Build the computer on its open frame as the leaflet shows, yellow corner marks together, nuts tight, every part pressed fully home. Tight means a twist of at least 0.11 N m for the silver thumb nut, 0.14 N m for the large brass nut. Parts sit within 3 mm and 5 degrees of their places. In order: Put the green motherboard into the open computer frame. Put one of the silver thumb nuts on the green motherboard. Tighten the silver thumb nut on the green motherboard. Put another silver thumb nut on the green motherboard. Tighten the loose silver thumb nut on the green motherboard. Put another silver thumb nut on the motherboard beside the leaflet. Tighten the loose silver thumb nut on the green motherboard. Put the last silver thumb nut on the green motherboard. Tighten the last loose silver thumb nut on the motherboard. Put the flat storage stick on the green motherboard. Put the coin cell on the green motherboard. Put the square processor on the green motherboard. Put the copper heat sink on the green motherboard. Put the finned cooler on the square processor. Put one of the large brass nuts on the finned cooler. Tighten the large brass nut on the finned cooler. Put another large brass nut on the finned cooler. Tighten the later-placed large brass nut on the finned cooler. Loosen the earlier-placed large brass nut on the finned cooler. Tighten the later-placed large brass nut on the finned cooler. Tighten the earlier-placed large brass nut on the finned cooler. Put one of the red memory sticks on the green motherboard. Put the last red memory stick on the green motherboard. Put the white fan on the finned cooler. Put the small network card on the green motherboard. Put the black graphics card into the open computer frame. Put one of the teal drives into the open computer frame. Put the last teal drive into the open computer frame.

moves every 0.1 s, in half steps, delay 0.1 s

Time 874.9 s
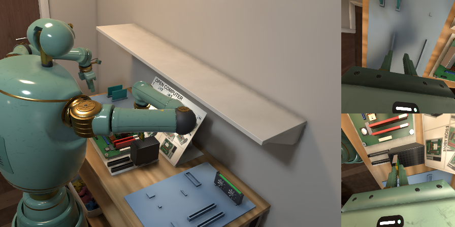C532 R488697522503600497582499558007e527634459 L414707623517598512560500420029e331652608

R425500543
R427510538
R432520534
R433524533
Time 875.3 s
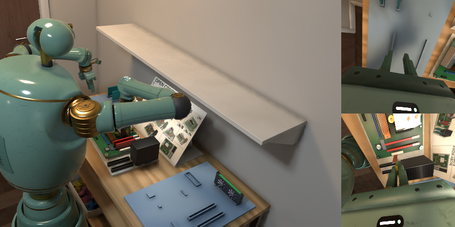C532 R472699531503600497582499558007e523632479 L414707623517598512560500420029e331652608

R435524532
R435526532
R435526532
R436524530501500502500
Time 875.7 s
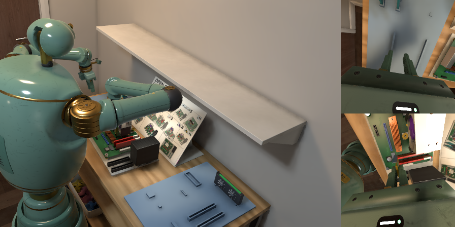C532 R458704538502600497582500558007e516635495 L414707623517598512560500420029e331652608

R436524530
R435524530
R436524530
R449526529
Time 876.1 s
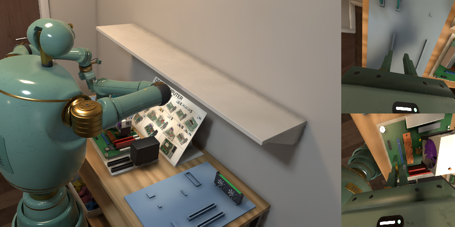C532 R443710544502600497582500558007e506638509 L414707623517598512560500420029e331652608

R462530528
R467532526
R472528522
R484524513
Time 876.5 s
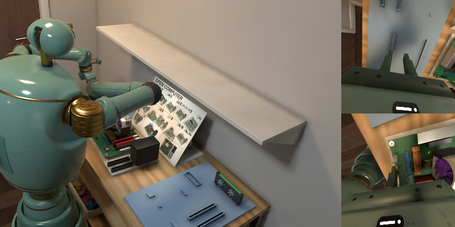C532 R435717550502600497582500558007e497643518 L414707623517598512560500420029e331652608

R495518504
R499510498
hold
hold
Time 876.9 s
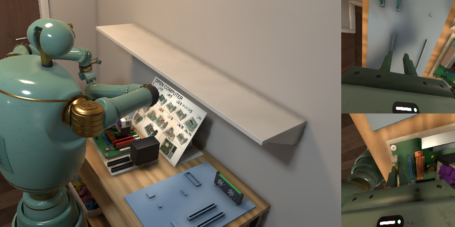C532 R433720551502600498582500558007e494647519 L414707623517598512560500420029e331652608

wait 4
R500504500
R502508499
R501508497
R501506497500502500500
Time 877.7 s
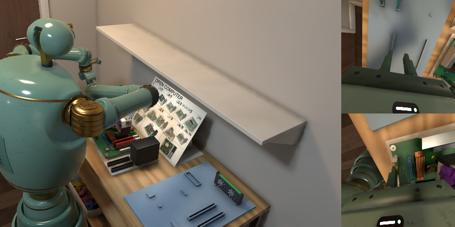C532 R433721552502600498582500558007e495647519 L414707623517598512560500420029e331652608

R499504498
hold
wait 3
R500500500
R502502499
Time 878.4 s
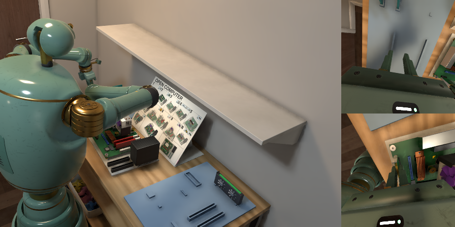C532 R433722551502600498582500557007e495648519 L414707623517598512560500420029e331652608

hold
R501502502
R501504502
hold
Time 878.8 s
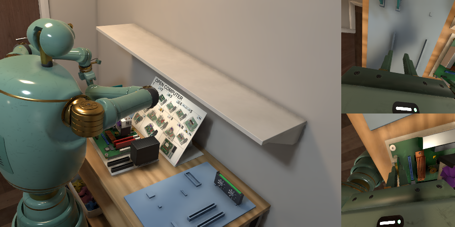C532 R434723551501600497582501557007e495648519 L414707622517598512560500420029e331652608

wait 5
R500502500
R500504500e500510500
hold
R501504502
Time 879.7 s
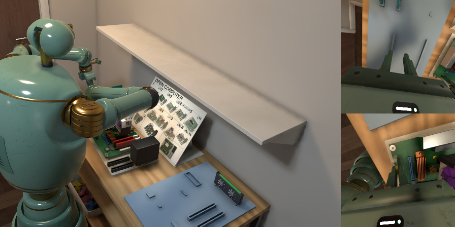C532 R434723551502600497582500557007e495649519 L414707622517598512560500420029e331652608

R501506502
R501506502
R501506502
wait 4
R501506502
R501508502
R501510502
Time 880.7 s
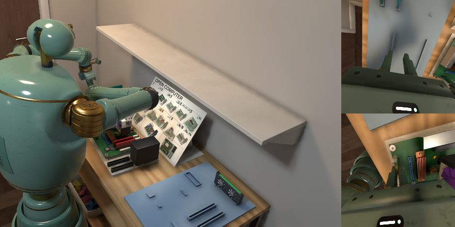C532 R434723551502600497582500557007e495650519 L414707622517598512560500420029e331652608

R501512502
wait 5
R501508502
R501510502
R501512502
R501514502
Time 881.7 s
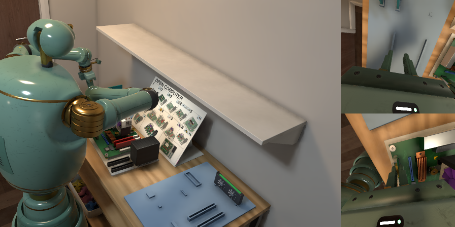C532 R434724551502600497582500557007e494650519 L414707622517598512560500420029e331652608

hold
hold
hold
hold
hold
R501512502
R501508502
R501506502
R501502502
R501500502
R501496502
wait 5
R500496500502500499514
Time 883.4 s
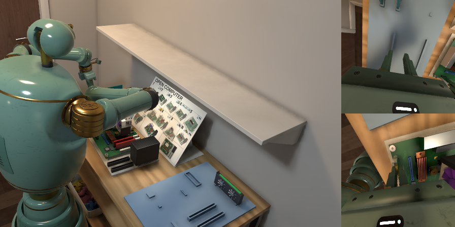C532 R434724551501600497582501557007e495650519 L414707623517598512560500420029e331652608

R500496500502500499511
hold
R500500500
hold
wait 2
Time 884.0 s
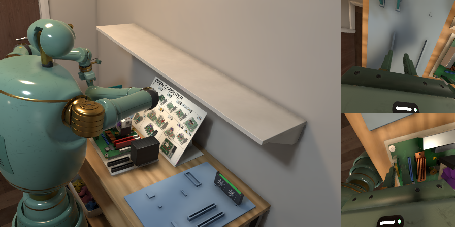C532 R434724551502600498582500557018e495650519 L414707623517598512560500420029e331652608

hold
R499490498
R499478498
R500460500
R505448496500500500504
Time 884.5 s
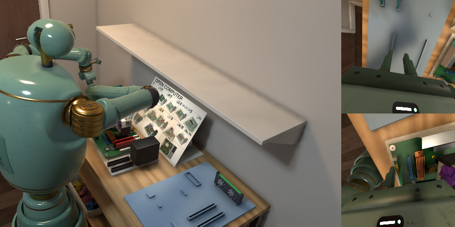C532 R434721551502600498582500557018e495648519 L414707623517598512560500420029e331652608

R531456481
R561474463
R573482456
R572484459e557492438
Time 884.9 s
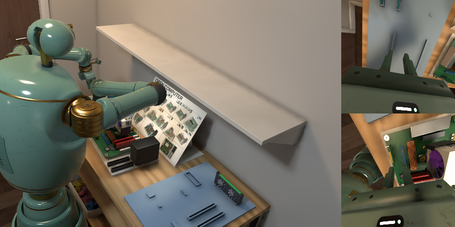C532 R442712546502600498582500557022e502641514 L414707623517598512560499420029e331652608

R570482459497500499500
R572482459497500499504
R574484460
R574484460
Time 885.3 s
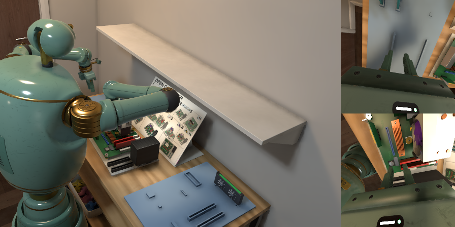C532 R458708538502600498582500557026e514638499 L414707623517598512560499420029e331652608

R574482460
R576482459
R577488456499498498500
R578494452499496498504
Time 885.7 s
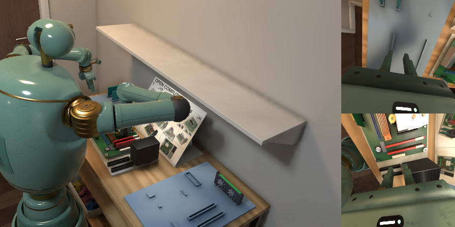C532 R475705529502600498582500557026e523636480 L414707623517598512560499420029e331652608

R577498450
R576500453498496501500
R573500451
R571500452499498498500
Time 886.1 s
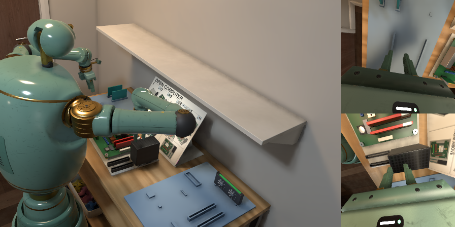C532 R492704519501600498580501560030e527637459 L414707623517598512560499420029e331652608

R572498454499496498500
R574498453499496498500
R574506458
R574512464
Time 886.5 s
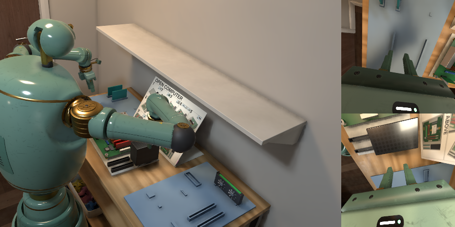C532 R508704509502600498579500562030e525638441 L414707623517598512560499420029e331652608

R574516469
R572516469
R571516467
R571514467
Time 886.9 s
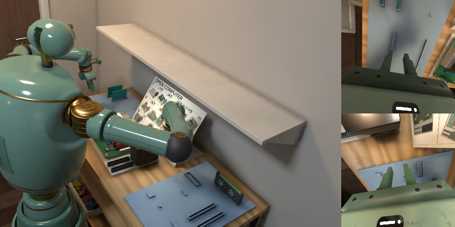C532 R524708502502600497579500562030e523640431 L414707623517598512560500420029e331652608

R571512467
R571512467500500500505
R571512467
R571510467501500497496
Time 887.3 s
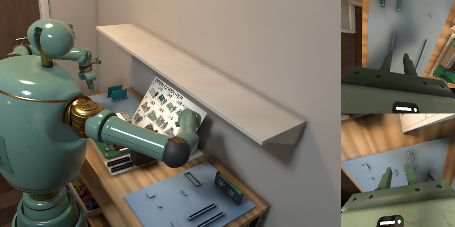C532 R540711495501600497579501562035e521642426 L414707623517598512560500420029e331652608

R569510468
R567510469
R568510471
R571510472
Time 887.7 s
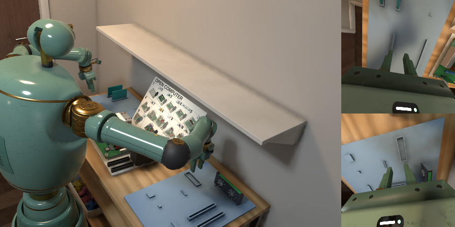C532 R556713488502600498579500562031e520642425 L414707623517598512560500420029e331652608

R572510480
R573508488
R574506492e517502547
R575504494
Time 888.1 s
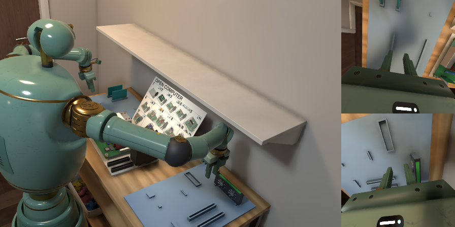C532 R572716484501600498579500562031e522644430 L414707623517598512560500420029e331652608

R576502496
R571508493
R547524494
R520540496
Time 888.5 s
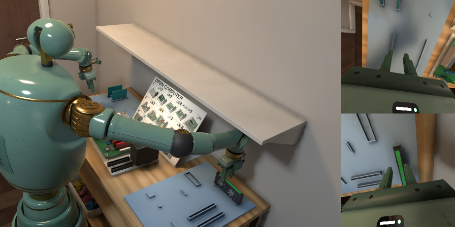C532 R587718482501600498579500562031e526646444 L414707623517598512560500420029e331652608

R506534500
R500518500
hold
hold
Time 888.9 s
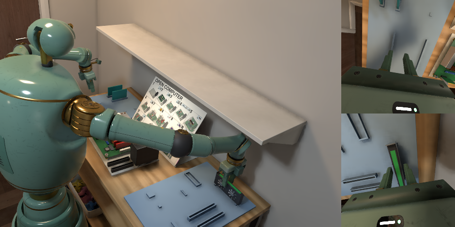C532 R589724482502600498579500562031e526650448 L414707623517598512560500420029e331652608

hold
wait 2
R500498500500500500496
R502500499500502500490
hold
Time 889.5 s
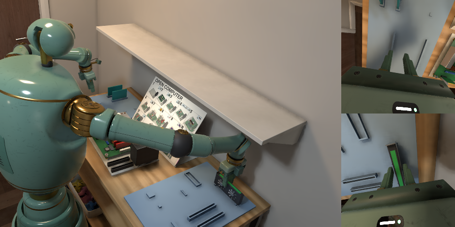C532 R589724482502600498579500561021e526650448 L414707623517598512560500420029e331652608

hold
hold
R499498498500500500494
hold
hold
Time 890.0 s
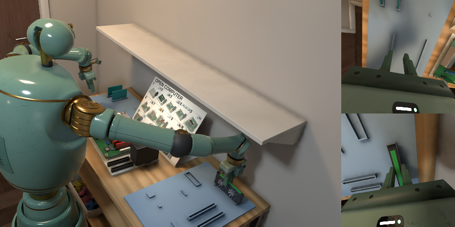C532 R589724482502600498579500561018e526650449 L414707623517598512560500420029e331652608

hold
R500498500500500500491
hold
R500498500500500500491
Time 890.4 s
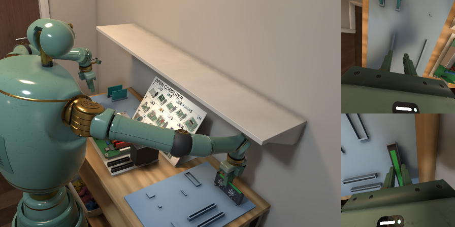C532 R589724482502600498579500561018e526650449 L414707623517598512560500420029e331652608

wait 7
R500494500
R499488498
R499482498
R500478500
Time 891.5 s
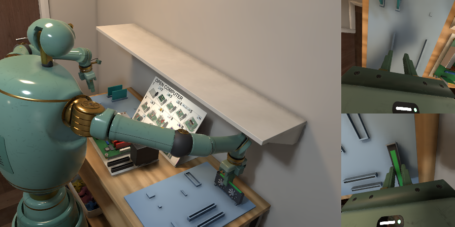C532 R589723482502600498579500561018e526650448 L414707623517598512560500420029e331652608

R498476501
R497478499
R488480492
R474484484
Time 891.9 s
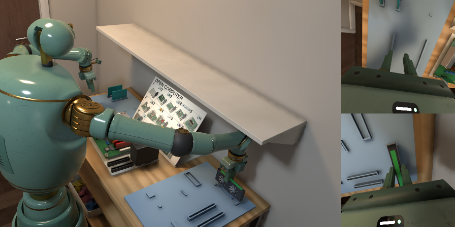C532 R589718482502600498579500561018e526648447 L414707623517598512560500420029e331652608

R471488481
R473490481
R472490483
R472488483
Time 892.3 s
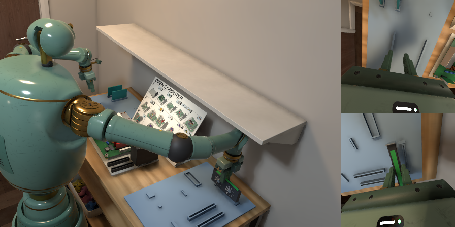C532 R583716478502600498579500561018e524645437 L414707623517598512560500420029e331652608

R473486481
R474488483
R480492487
R486494491
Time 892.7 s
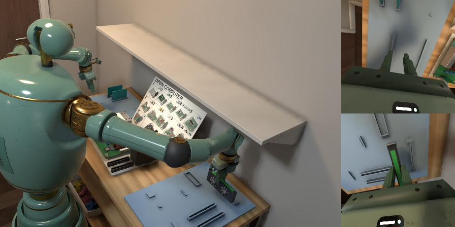C532 R577714474502600498579500561018e522644429 L414707622517598512560500420029e331652608

R491496495
hold
hold
hold
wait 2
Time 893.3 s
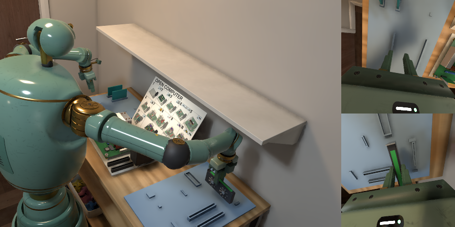C532 R576713473502600498579500561018e521643426 L414707623517598512560500420029e331652608

hold
R487490499
R473484498
R455476494500502500500
R439472494500504500500
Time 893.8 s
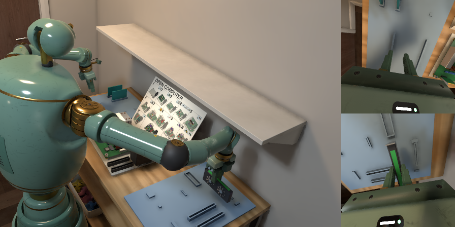C532 R572711473502600498579500561018e520643424 L414707623517598512560500420029e331652608

R432468492501504502500
R433468488501504502500
R434468490
R436468495501502502500
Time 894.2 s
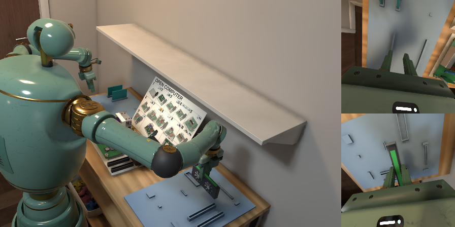C532 R557705471503600498581499558018e514640413 L414707623517598512560500420029e331652608

R439474514
R442482534
R444484544
R445484546
